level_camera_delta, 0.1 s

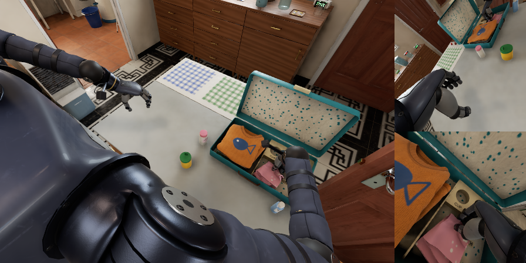R 338 730 317, -13 97 -19, 57 23 79, 0, tips 19 43 123, 22 59 127, 2 55 126, -12 48 122, -27 51 109. L -259 563 531, 0 100 0, -95 0 -33, 61, tips 15 -9 125, 21 -85 125, 4 -86 126, -12 -85 122, -27 -88 109. Base. Camera 765, -1 82 58, 100 1 0

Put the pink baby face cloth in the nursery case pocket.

R507500500500494500500t502535480i497472488m503489494r500499500l500500500 L500500500500500500501t500500500i500500500m500500500r500500500l500501500 B500500500
